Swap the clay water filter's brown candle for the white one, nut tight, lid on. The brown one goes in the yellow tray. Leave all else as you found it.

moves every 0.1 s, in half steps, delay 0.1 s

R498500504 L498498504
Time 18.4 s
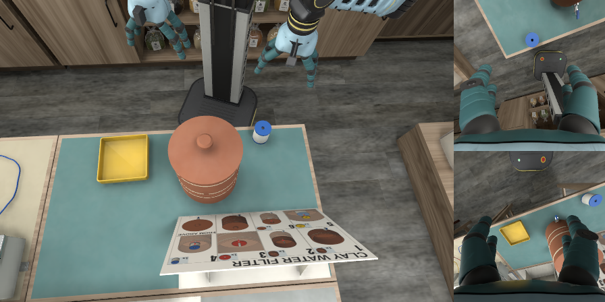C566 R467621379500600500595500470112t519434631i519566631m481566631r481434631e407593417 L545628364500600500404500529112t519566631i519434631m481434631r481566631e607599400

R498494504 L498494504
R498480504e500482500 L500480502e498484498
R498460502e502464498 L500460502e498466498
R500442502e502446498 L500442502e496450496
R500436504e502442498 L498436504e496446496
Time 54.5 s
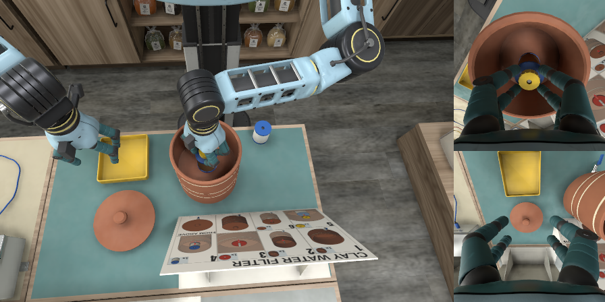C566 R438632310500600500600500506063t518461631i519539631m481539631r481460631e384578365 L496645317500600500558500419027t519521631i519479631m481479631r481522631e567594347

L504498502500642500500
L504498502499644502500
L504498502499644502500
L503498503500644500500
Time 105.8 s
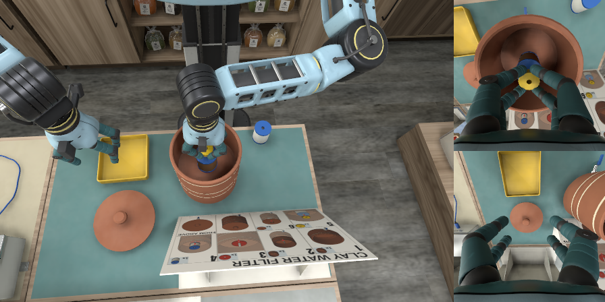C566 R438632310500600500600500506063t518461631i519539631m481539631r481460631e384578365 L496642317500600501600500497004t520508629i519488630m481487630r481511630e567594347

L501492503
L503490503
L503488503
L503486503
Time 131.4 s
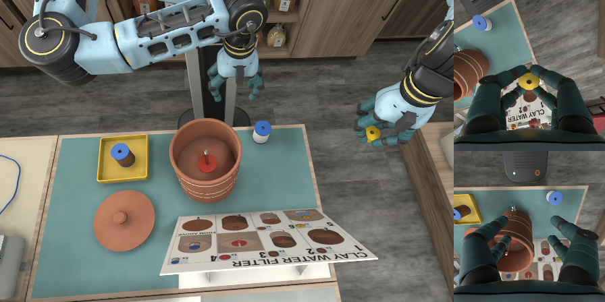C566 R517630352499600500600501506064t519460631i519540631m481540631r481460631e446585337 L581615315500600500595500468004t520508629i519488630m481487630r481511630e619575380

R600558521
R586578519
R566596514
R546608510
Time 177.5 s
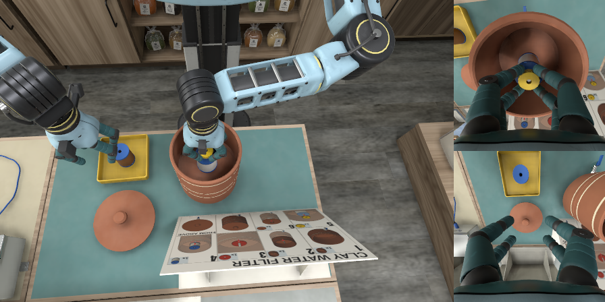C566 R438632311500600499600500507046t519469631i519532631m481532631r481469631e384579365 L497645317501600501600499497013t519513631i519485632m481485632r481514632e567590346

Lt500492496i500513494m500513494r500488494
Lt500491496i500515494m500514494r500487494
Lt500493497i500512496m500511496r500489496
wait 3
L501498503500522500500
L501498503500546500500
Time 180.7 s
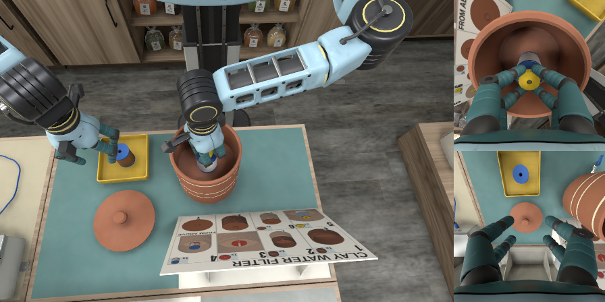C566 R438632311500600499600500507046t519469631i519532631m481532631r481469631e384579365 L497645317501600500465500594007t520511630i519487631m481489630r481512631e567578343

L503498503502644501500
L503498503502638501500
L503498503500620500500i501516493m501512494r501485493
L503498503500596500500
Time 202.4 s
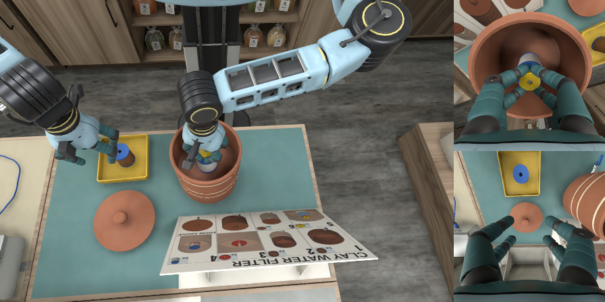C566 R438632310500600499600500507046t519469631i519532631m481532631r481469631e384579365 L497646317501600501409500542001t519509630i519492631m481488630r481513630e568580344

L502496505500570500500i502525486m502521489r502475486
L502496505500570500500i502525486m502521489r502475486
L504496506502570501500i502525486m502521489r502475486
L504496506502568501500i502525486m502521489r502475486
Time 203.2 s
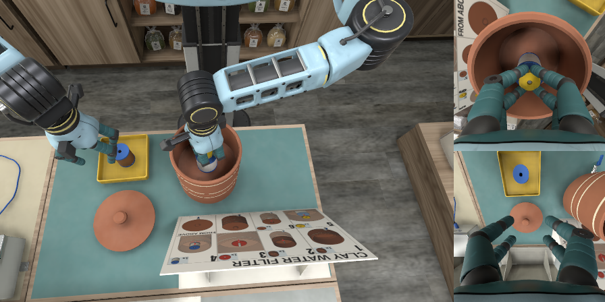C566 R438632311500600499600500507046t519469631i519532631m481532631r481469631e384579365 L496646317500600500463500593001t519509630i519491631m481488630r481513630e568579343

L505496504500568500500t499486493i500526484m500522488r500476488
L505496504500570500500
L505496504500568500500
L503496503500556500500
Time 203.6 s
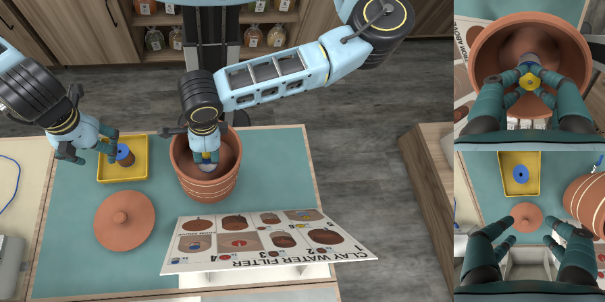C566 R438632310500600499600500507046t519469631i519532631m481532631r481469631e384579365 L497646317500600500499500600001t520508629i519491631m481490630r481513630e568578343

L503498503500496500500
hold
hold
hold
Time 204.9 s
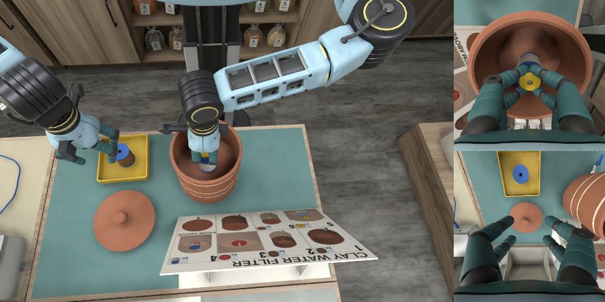C566 R438632311500600499600500507046t519469631i519532631m481532631r481469631e384579365 L497646317500600500502500600000t520508629i519491631m481490630r481512630e568578343

L503498503500508500500t498487494i500527485m500521489r500476488
L503498503498508499500t498485492i500529482m500523486r500474485
L503498503498508499500m500523487
L503498503500508500500
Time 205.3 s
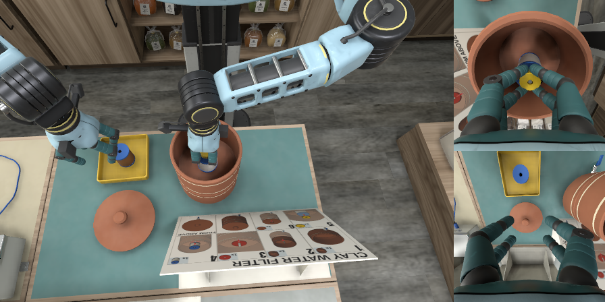C566 R438632311500600499600500507046t519469631i519532631m481532631r481469631e384579365 L497646317500600500506500600000t520507629i519491631m481491629r481512630e568578343

L503498503500508500500r500474486
L501498503500508500500
L500498504500508500500
hold
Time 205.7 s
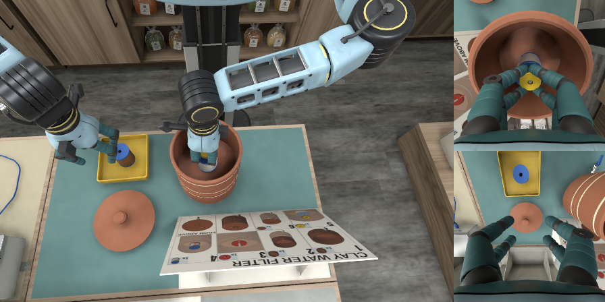C566 R438632311500600499600500507046t519469631i519532631m481532631r481469631e384579365 L497646317500600500509500600000t521507629i519491631m481491629r481512630e568578343

L500498504500506500500
hold
hold
L500498504500504500500
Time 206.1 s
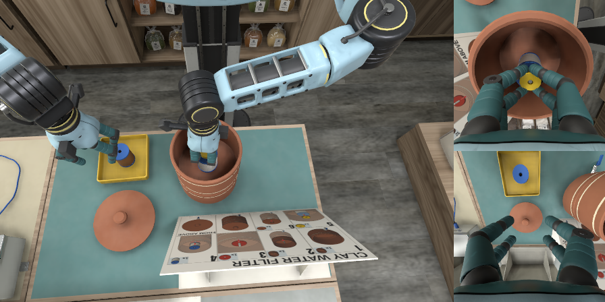C566 R438632310500600499600500507046t519469631i519532631m481532631r481469631e384579365 L497646317500600500511500599000t521507629i519491631m481492629r481512630e568578343

hold
L503498503500506500500
hold
L503498503
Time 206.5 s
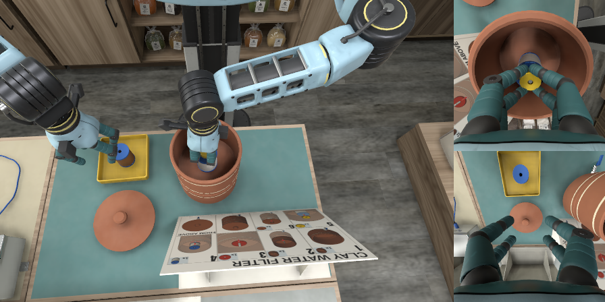C566 R438632311500600499600500507046t519469631i519532631m481532631r481469631e384579365 L496646317500600500513500599000t521507629i519491631m481492629r481512630e568578343

L503498503500504500500
L503498503500504500500
L503498503500506500500
L503498503500508500500
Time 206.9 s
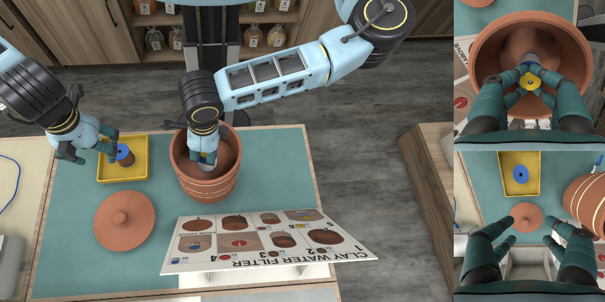C566 R438632311500600499600500507046t519469631i519532631m481532631r481469631e384579365 L497646317500600500514500599000t521507629i519491631m481491629r481512630e568578343

L503498503500508500500
L503498503500508500500
L503498503500508500500
L503498503500508500500
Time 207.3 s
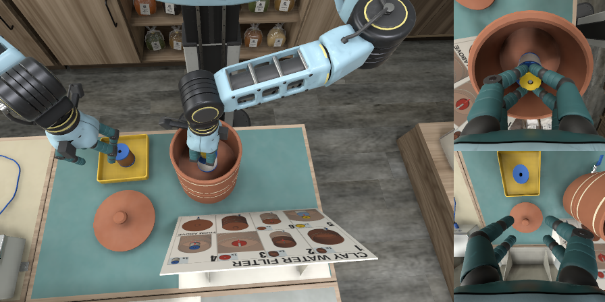C566 R438632311500600499600500507046t519469631i519532631m481532631r481469631e384579365 L497646317500600500518500598000t521507629i519491631m481492629r481512630e568578343

L503498503498508499500
hold
L503498503500506500500
hold
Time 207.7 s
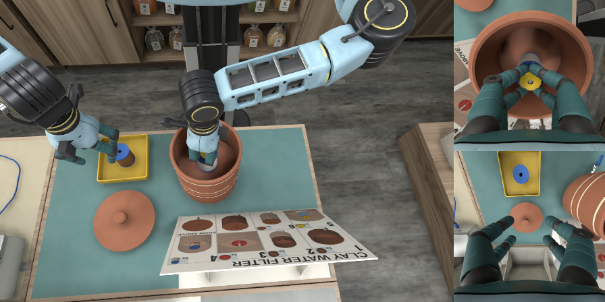C566 R438632311500600499600500507046t519469631i519532631m481532631r481469631e384579365 L497646317500600500521500598000t521507629i519491631m481492629r481512630e568578343

L503498503500504500500
L503498503500504500500
L503498503500506500500
L503498503500508500500
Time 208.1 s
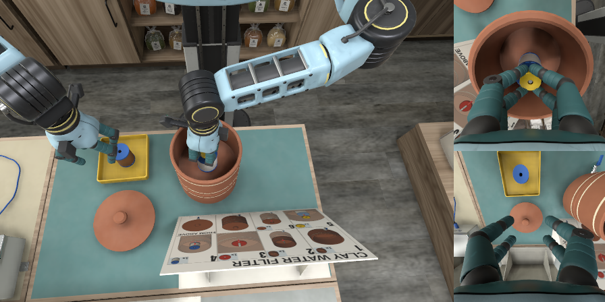C566 R438632311500600499600500507046t519469631i519532631m481532631r481469631e384579365 L497646317500600500522500598000t521507629i519491631m481492629r481512630e568578343

L503498503500508500500
L503498503498508499500
L503498503498508499500
L503498503500510500500
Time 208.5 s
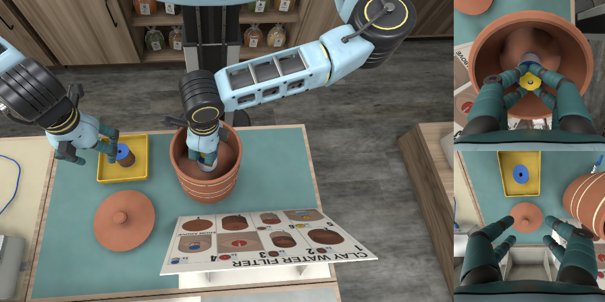C566 R438632311500600499600500507046t519469631i519532631m481532631r481469631e384579365 L497646317500600500526500597000t521507629i519491631m481492629r481512630e568578343

hold
L503498503501506498500
hold
L503498503500504500500
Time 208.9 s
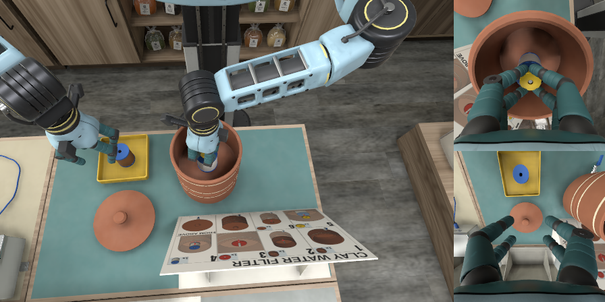C566 R438632311500600499600500507046t519469631i519532631m481532631r481469631e384579365 L497646317500600500528500596000t521507629i519491631m481492629r481512630e568578343

L503498503500504500500
L503498503500506500500
hold
L503498503500508500500
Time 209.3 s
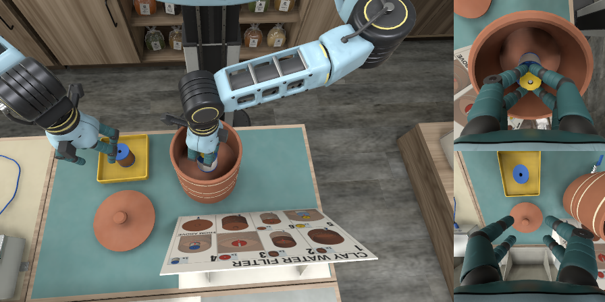C566 R438632311500600499600500507046t519469631i519532631m481532631r481469631e384579365 L497646317500600500530500595000t521507629i519491631m481492629r481512630e568578343

hold
hold
hold
hold
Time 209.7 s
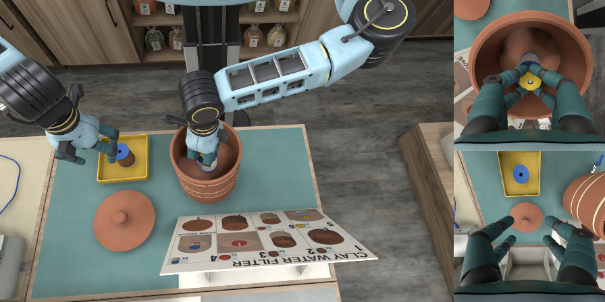C566 R438632311500600499600500507046t519469631i519532631m481532631r481469631e384579365 L497646317500600500532500595000t521507629i519491631m481492629r481512630e568578343

hold
Lt498484491i500532479m500524485r500471483
L503500503t498483490i500533477m500526483r500469481
L503504503i500534477
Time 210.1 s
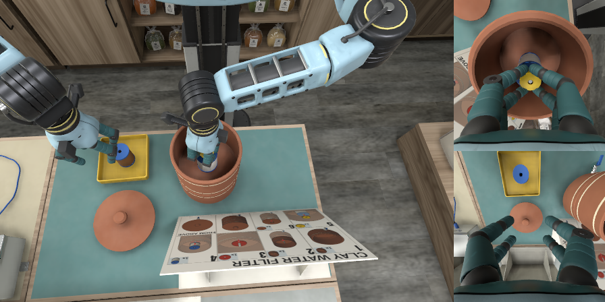C566 R438632311500600499600500507046t519469631i519532631m481532631r481469631e384579365 L497646317500600500532500595000t521507629i519491631m481492629r481512630e568578343

L502506505
L502510505
L503510503500502500500
L503508503501504498500
L503508503501506498500
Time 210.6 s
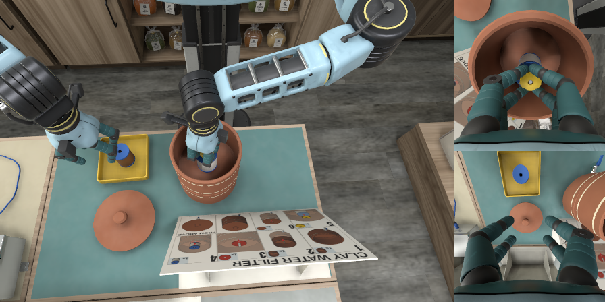C566 R438632311500600499600500507046t519469631i519532631m481532631r481469631e384579365 L496646317499600500533500595000t521507629i519492631m481492629r481512630e568578343

L503508503501508498500
L503506503501510498500
L503506503501510498500
L502508505501510498500
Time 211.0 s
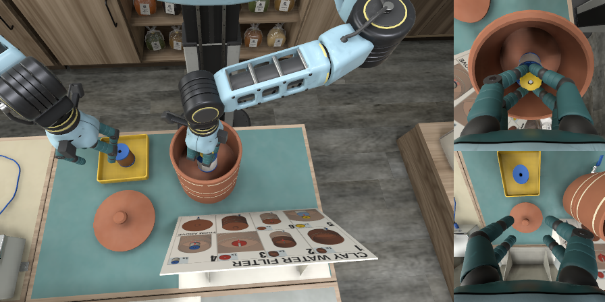C566 R438632311500600499600500507046t519469631i519532631m481532631r481469631e384579365 L496646317500600500536500593000t521507629i519492631m481493629r481512630e568578343

L502506505500510500500
hold
L502506505501510498500
L502508505501510498500
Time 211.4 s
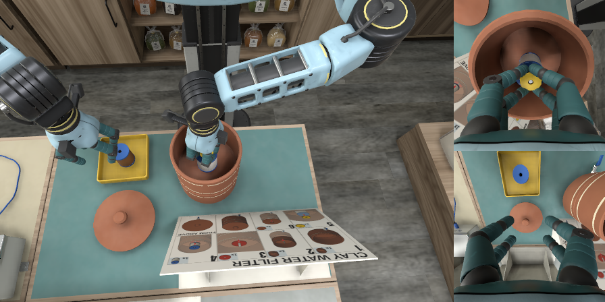C566 R438632311500600499600500507046t519469631i519532631m481532631r481469631e384579365 L496646317499600500539500592000t521506628i519491631m481493629r481512630e568578343

L502506505501510498500
hold
hold
hold
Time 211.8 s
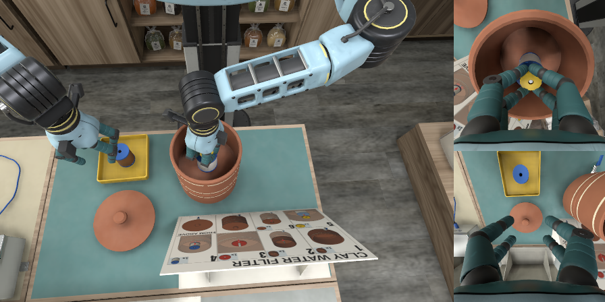C566 R438632311500600499600500507046t519469631i519532631m481532631r481469631e384579365 L496646317499600500542500591000t522506628i519491631m481494628r481512630e568578343

L502508505
hold
hold
L501498503500500500500
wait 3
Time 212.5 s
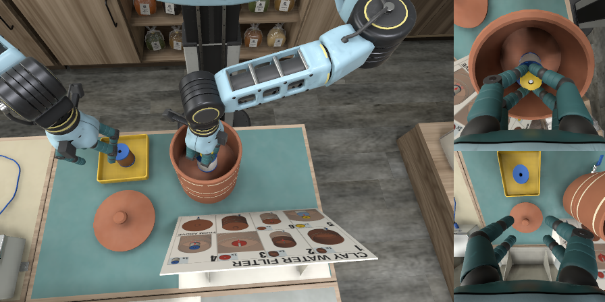C566 R438632311500600499600500507046t519469631i519532631m481532631r481469631e384579365 L496646317499600500541500591000t522506628i519491631m481494628r481513630e568578343

Lt498484491i500532479m500522485r500470482
Lt498493496i500520488m500511493r500481490
Lt498509501i500497497m500492500r500501498
Lt498518503i500484500m500482503r500512501
Lt498519502i500483500m500481502r500513501
Lt498517502i500485501m500482502r500513501
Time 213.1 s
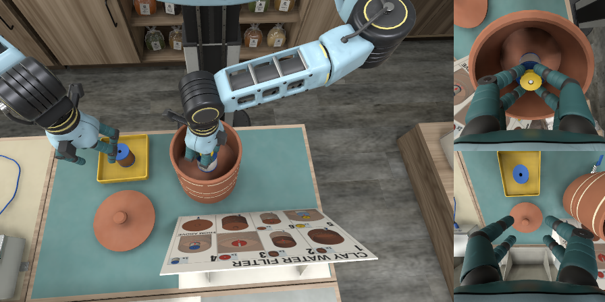C566 R438632311500600499600500507046t519469631i519532631m481532631r481469631e384579365 L496646317499600500542500591026t520522631i519480631m481480630r481521631e568578343

L504500502t498506500i500494500m500493500r500506500
Lt499500500i500499500m500499500r500501500
Lt500497500
Lr500498500
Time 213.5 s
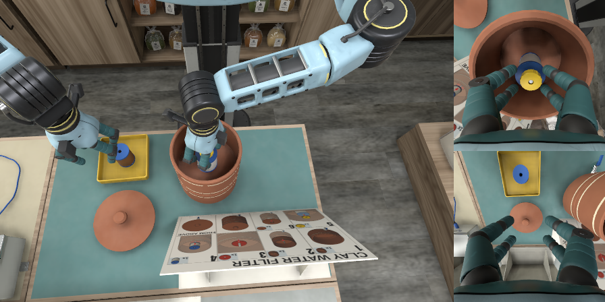C566 R438632311500600499600500507046t519469631i519532631m481532631r481469631e384579365 L496646317500600500542500591036t519526631i519474631m481474631r481526631e568578343

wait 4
L501500503500502500500
L501500503500504500500
hold
hold
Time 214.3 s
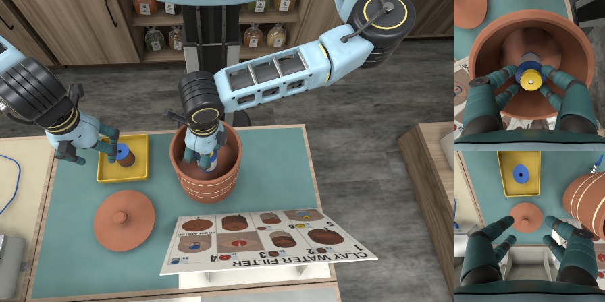C566 R438632311500600499600500507046t519469631i519532631m481532631r481469631e384579365 L496646317500600500543500590035t519525631i519474631m481474631r481525631e568578343

hold
R501504498 L503496503498496499500
R501510494 L503492503498492499500
R500518485 L503480503500484500500
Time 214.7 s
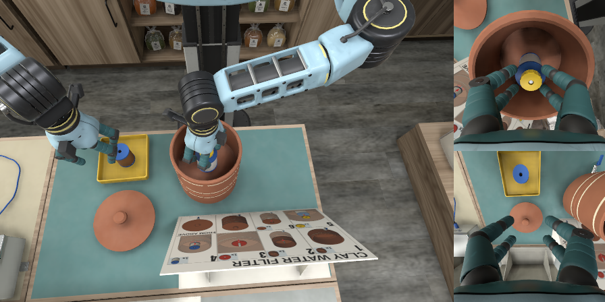C566 R438633310500600499600500507046t519469631i519532631m481532631r481469631e384579365 L496646317500600500542500591035t519525631i519474631m481474631r481525631e568577343

R499524478 L503464503500478500500
R500532471 L503448503500470500500
R499538467 L505436504500464500500
R499542462 L508432506500460500500
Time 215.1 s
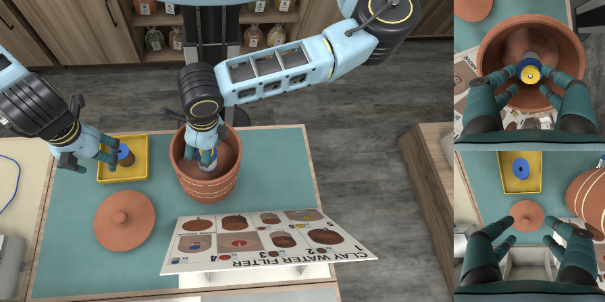C566 R437638306500600500600500507046t519469631i519532631m481532631r481469631e386581363 L497639317500600500529500596035t519525631i519474631m481474631r481525631e568575343

R496544459 L515430507500458500500
R496544459 L528438510500458500500
R498546460 L541446512500458500500
R497546462 L556462516501458498500
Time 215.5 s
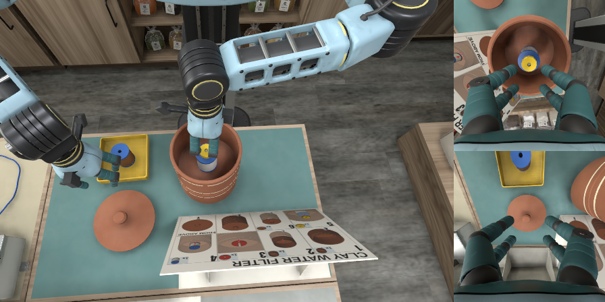C566 R437645299500600500600500507046t519469631i519532631m481532631r481469631e390584359 L500629318500600499506501600035t519525631i519474631m481474631r481525631e573570344

R499548462 L565472516501458498500
R498548464 L571482517501458498500
R499552467 L571486517502458501500
R499554469 L572488519502458501500
